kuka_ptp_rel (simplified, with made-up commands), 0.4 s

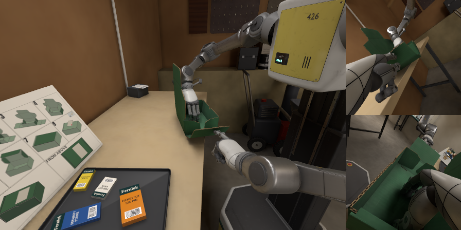R joints 23 71 -50 109 -78 50 113, 408 -249 868, 0 1 -100, 1 100 1, 62, tips 12 12 134, 25 89 136, 6 90 135, -12 90 131. L joints 40 66 -92 123 24 8 17, 404 100 860, 7 -49 -87, -11 86 -50, 0, tips 30 -104 101, 30 -153 107, 6 -37 82, -11 -34 77. Torso joints 784. Camera 636 527 1263, -14 -89 -43, -98 17 -4

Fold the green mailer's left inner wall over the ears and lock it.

R: GRIP(60.6)
L: PTP_REL {A1 2.13, A2 -0.06, A3 -1.30, A4 0.21, A5 0.16, A6 0.73, A7 0.94}
